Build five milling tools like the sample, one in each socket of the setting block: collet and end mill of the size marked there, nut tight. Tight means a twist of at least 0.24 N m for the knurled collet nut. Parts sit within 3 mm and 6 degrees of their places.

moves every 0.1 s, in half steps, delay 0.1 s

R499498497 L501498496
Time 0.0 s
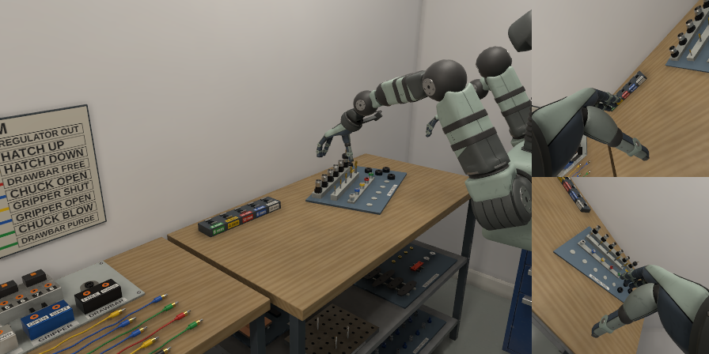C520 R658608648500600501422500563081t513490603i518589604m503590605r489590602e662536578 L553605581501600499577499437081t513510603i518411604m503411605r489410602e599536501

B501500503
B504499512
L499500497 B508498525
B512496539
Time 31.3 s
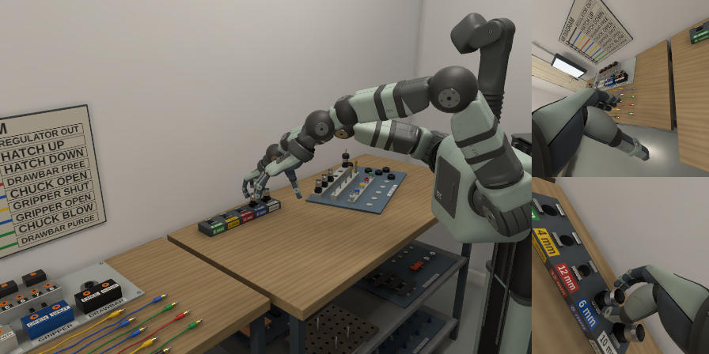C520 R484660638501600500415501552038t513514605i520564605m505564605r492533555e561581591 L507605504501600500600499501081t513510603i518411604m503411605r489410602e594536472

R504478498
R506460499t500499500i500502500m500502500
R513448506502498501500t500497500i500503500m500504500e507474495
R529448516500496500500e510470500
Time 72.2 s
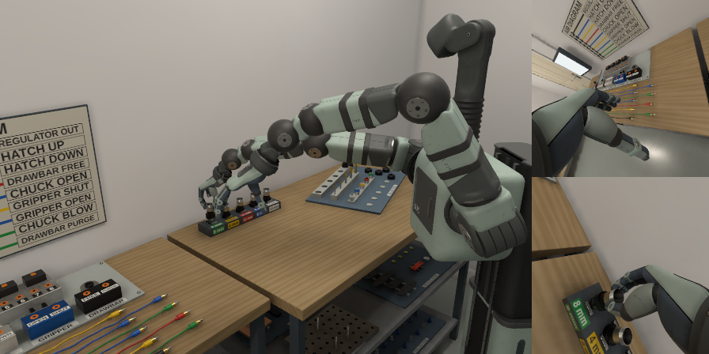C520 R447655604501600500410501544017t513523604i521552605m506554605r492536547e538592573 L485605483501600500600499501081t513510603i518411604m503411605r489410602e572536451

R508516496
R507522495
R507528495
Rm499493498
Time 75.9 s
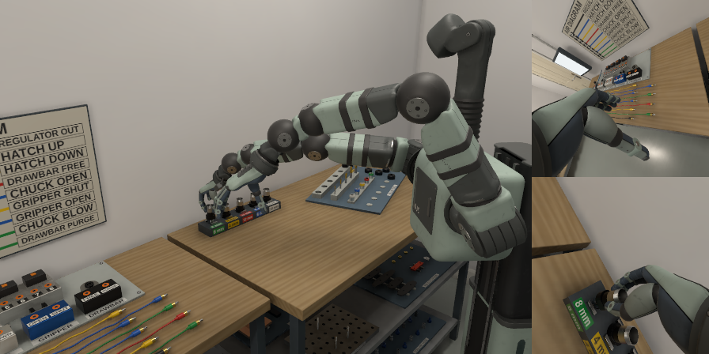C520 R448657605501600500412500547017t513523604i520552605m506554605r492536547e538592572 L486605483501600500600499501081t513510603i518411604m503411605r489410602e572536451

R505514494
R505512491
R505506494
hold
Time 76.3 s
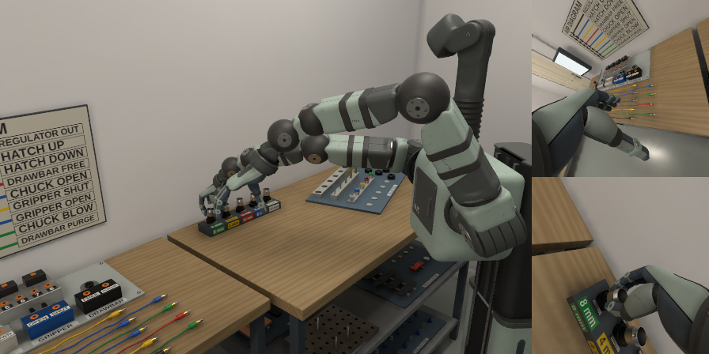C520 R448661604501600500412500547017t513523604i520552605m506554605r492536547e538595572 L486605483501600500600499501081t513510603i518411604m503411605r489410602e572536451

hold
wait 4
Rt500510497i499495498m500496498
Rt500499500i500499500m500499500
Ri500501500m500501500
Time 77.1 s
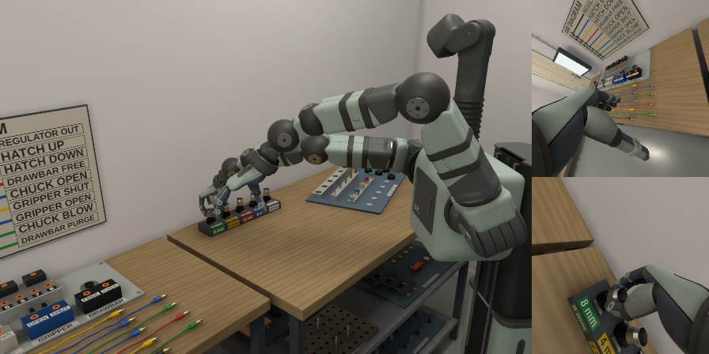C520 R448661604501600500412500547017t513523604i520552605m506554605r492536547e538595572 L486605483501600500600499501081t513510603i518411604m503411605r489410602e572536451

R505498497
R505498497t500500499i500501500m500501500
Ri500501500m500501500
Rt500496500i500505500m500505500
Rt500492500i500509500m500509499r500499504
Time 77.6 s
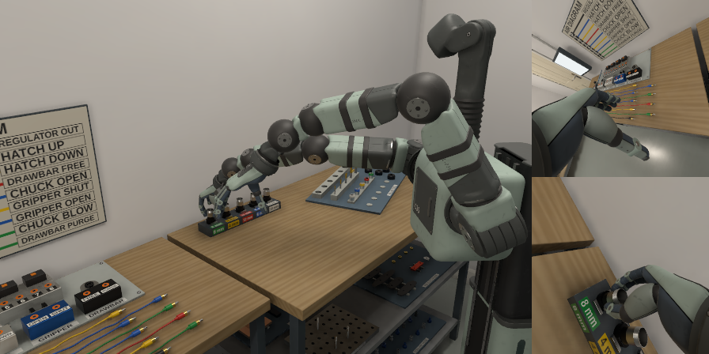C520 R448661604501600500412500547022t513520604i520554605m506556606r492536547e538595572 L486605483501600500600499501081t513510603i518411604m503411605r489410602e572536451

Ri500509500
Rt500497500m499504500r500499504
Rr500499504
Rr500499504
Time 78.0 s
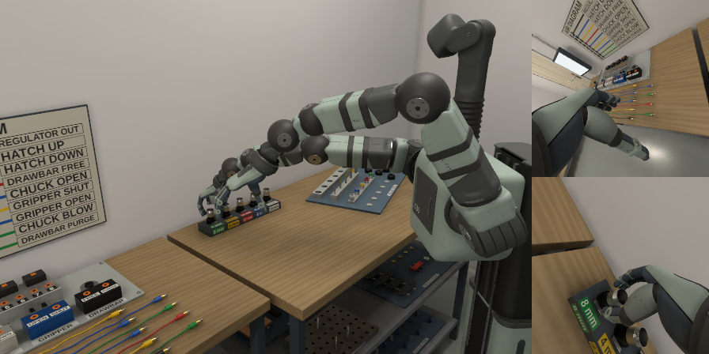C520 R448661604501600500412500547038t513514604i520564605m506565605r492535551e538595572 L486605483501600500600499501081t513510603i518411604m503411605r489410602e572536451

Rr500499504
hold
hold
R505476497
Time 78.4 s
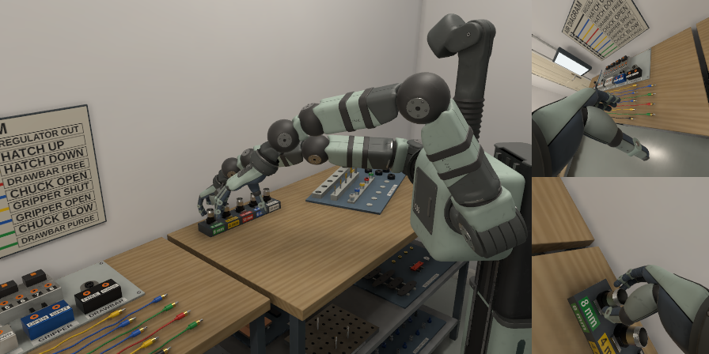C520 R448661604501600500412500547038t513514604i520564605m505565605r492534555e538595572 L486605483501600500600499501081t513510603i518411604m503411605r489410602e572536451

R507454498
R514438501500504500500
R528438510500508500500
R554454531500518500500e509436474
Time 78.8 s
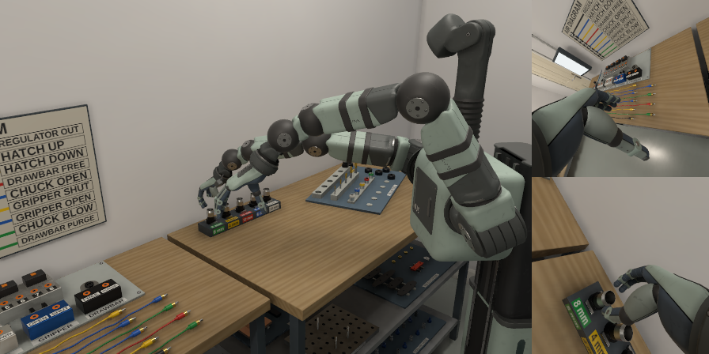C520 R449652605501600500413500549037t513514604i520564605m505565605r492534556e538589571 L486605483501600500600499501081t513510603i518411604m503411605r489410602e572536451

R582476548500526500500
R604492566500534500500
R613498571501538498500
R620502577501542498500
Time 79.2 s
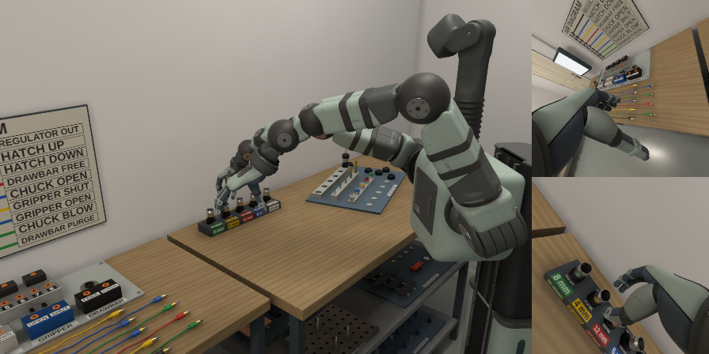C520 R466648616500600500424500565037t513514604i520564605m505565605r492534556e541574564 L486605483501600500600499501081t513510603i518411604m503411605r489410602e572536451

R617502575501540498500
R619500576500540500500
R617500574500540500500
R617500574501540498500
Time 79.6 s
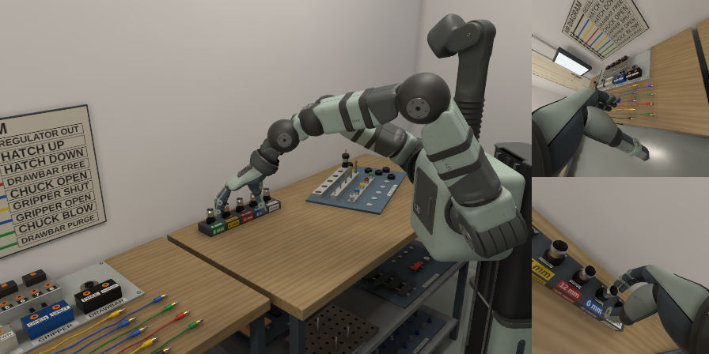C520 R490648632500600500446500584037t513514604i520564605m505565605r492534556e545565564 L486605483501600500600499501081t513510603i518411604m503411605r489410602e572536451

R617502574501542498500e510490526
R617502575500540500500e510494532
R614500575500540500500
R616500573500540500500
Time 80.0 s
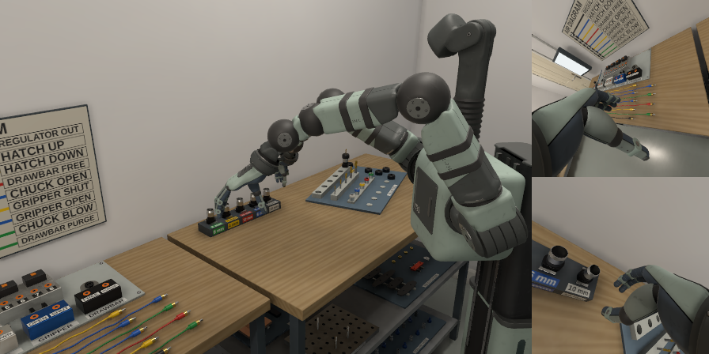C520 R514649648500600500472500596037t513514604i520564605m505565605r492534556e548561570 L486605483501600500600499501081t513510603i518411604m503411605r489410602e572536451

R616500573501540498500
R617502575501540498500
R616500576500540500500
R614500575500540500500
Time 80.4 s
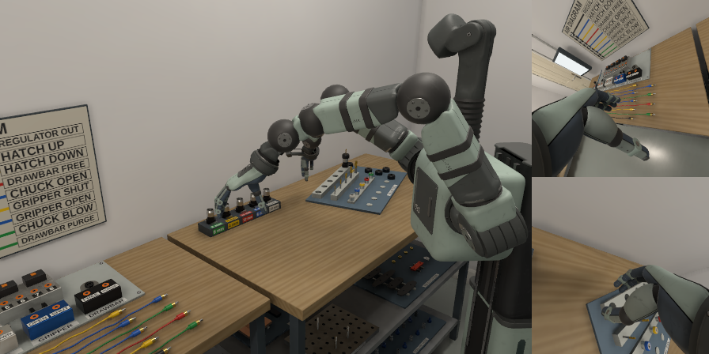C520 R538650664501600500501500600037t513514604i520564605m505565605r492534556e552560580 L486605483501600500600499501081t513510603i518411604m503411605r489410602e572536451

R616500573500540500500
R616500573500540500500
R613500574500540500500
R613502574501540498500
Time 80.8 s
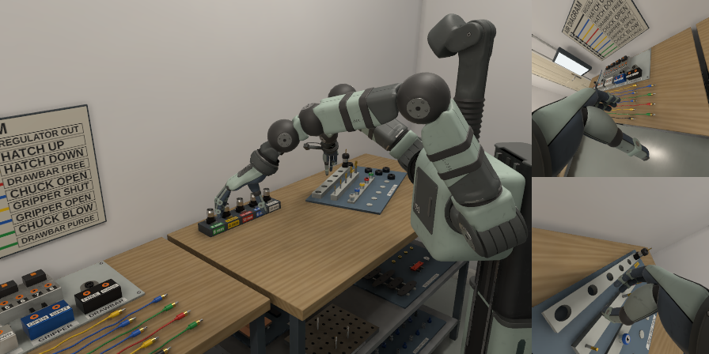C520 R562650680500600499530501595037t513514604i520564605m505565605r492534556e559562594 L486605483501600500600499501081t513510603i518411604m503411605r489410602e572536451

R616502573501540498500
R617500575500540500500
R616502576500538500500
R616508576501538498500
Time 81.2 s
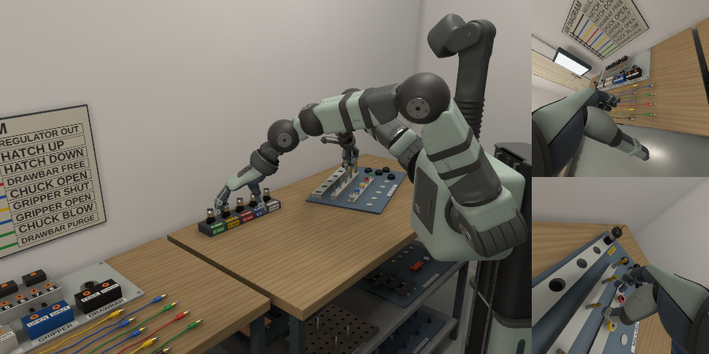C520 R586651697500600499556501583037t513514604i520564605m505565605r492534556e570568609 L486605483501600500600499501081t513510603i518411604m503411605r489410602e572536451

R611518572501538498500
R596532560500534500500
R573540546502526501500
R544536528503514500500
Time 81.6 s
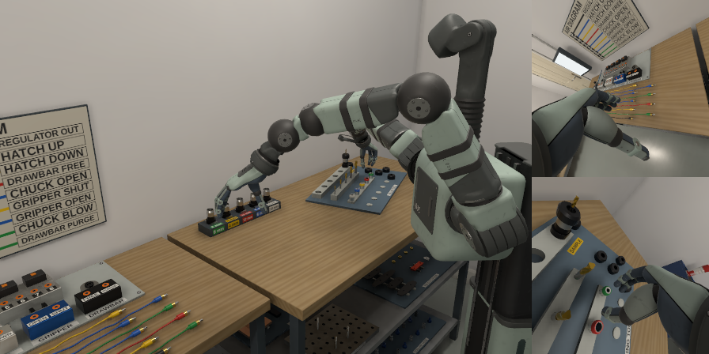C520 R607656711500600498575501566037t513514604i520564605m505565605r492534556e585582623 L486605483501600500600499501081t513510603i518411604m503411605r489410602e572536451

R522530510503506500500
R506516499
hold
hold
